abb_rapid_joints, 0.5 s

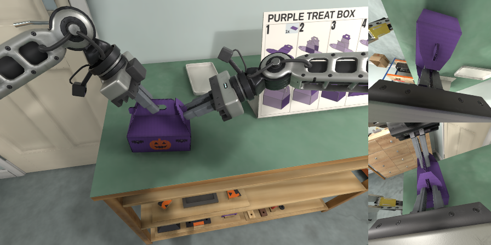R joints 89 59 -106 111 -41 31 -67, 429 -84 112, 12 85 -51, 99 -14 0, 16. L joints 73 28 -67 96 -86 80 145, 442 1 131, -7 -52 -85, 99 -14 0, 4. Torso joints 373. Base. Head -10 48. Camera 118 -14 424, 66 -12 -74, -18 -98 0
T_ROB_R: MoveAbsJ [89.0,59.2,-105.8,110.7,-41.3,30.9,-66.9], vmax, fine, tool0;
T_ROB_R: g_MoveTo 15.7;
T_ROB_L: MoveAbsJ [73.0,28.3,-66.9,95.8,-85.9,79.7,145.3], vmax, fine, tool0;
T_ROB_L: g_MoveTo 3.7;
Set_torso [372.8];
Set_base [0.0,0.0,0.0];
Set_head [-10.5,48.0];

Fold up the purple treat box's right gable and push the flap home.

T_ROB_R: MoveAbsJ [99.2,74.7,-106.4,119.9,-51.1,42.3,-59.5], vmax, fine, tool0;
T_ROB_R: g_MoveTo 39.7;
T_ROB_L: MoveAbsJ [73.6,28.4,-66.4,96.2,-85.3,80.1,145.9], vmax, fine, tool0;
T_ROB_L: g_MoveTo 46.7;
